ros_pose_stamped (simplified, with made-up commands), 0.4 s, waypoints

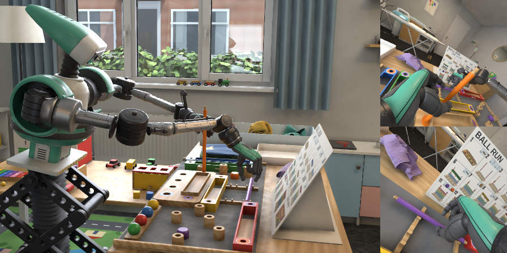R 715 21 71, 0 0 -100, 100 -4 0, 17, tips 15 24 124, 15 69 125, 6 43 74, -10 40 66, -21 39 60. L 533 198 199, 15 -93 -33, -99 -14 -4, 23, tips 15 -20 124, 15 -73 125, 6 -43 74, -10 -40 66, -21 -39 59. Base. Camera 731 -1541 549, -14 97 -19, 99 15 1
right_pose: {position: {x: 0.7146, y: 0.0212, z: 0.0711}, orientation: {x: -0.721, y: -0.693, z: -0.001, w: 0.002}}
right_gripper: {position: 0.0166}
right_thumb: {thumb_x: 0.0151, thumb_y: 0.0245, thumb_z: 0.1241}
right_index: {index_x: 0.0153, index_y: 0.0690, index_z: 0.1251}
right_middle: {middle_x: 0.0058, middle_y: 0.0430, middle_z: 0.0741}
right_ring: {ring_x: -0.0100, ring_y: 0.0402, ring_z: 0.0664}
right_little: {little_x: -0.0211, little_y: 0.0390, little_z: 0.0595}
left_pose: {position: {x: 0.5326, y: 0.1976, z: 0.1994}, orientation: {x: 0.609, y: -0.543, z: 0.447, w: 0.367}}
left_gripper: {position: 0.0232}
left_thumb: {thumb_x: 0.0150, thumb_y: -0.0201, thumb_z: 0.1243}
left_index: {index_x: 0.0153, index_y: -0.0735, index_z: 0.1252}
left_middle: {middle_x: 0.0064, middle_y: -0.0432, middle_z: 0.0744}
left_ring: {ring_x: -0.0098, ring_y: -0.0402, ring_z: 0.0662}
left_little: {little_x: -0.0211, little_y: -0.0392, little_z: 0.0594}
base: {forward: 0.0000, left: 0.0000, turn_left: 0.000}

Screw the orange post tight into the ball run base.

right_pose: {position: {x: 0.7151, y: 0.0216, z: 0.0726}, orientation: {x: -0.721, y: -0.693, z: -0.002, w: 0.001}}
right_thumb: {thumb_x: 0.0151, thumb_y: 0.0247, thumb_z: 0.1243}
right_index: {index_x: 0.0150, index_y: 0.0691, index_z: 0.1251}
right_middle: {middle_x: 0.0057, middle_y: 0.0431, middle_z: 0.0742}
right_ring: {ring_x: -0.0100, ring_y: 0.0406, ring_z: 0.0663}
right_little: {little_x: -0.0205, little_y: 0.0391, little_z: 0.0595}
left_pose: {position: {x: 0.5308, y: 0.1974, z: 0.1933}, orientation: {x: 0.614, y: -0.503, z: 0.481, w: 0.372}}
left_gripper: {position: 0.0235}
left_thumb: {thumb_x: 0.0148, thumb_y: -0.0199, thumb_z: 0.1243}
left_index: {index_x: 0.0152, index_y: -0.0735, index_z: 0.1252}
left_middle: {middle_x: 0.0064, middle_y: -0.0434, middle_z: 0.0738}
left_little: {little_x: -0.0209, little_y: -0.0392, little_z: 0.0586}
base: {forward: 0.0002, left: 0.0000, turn_left: 0.000}
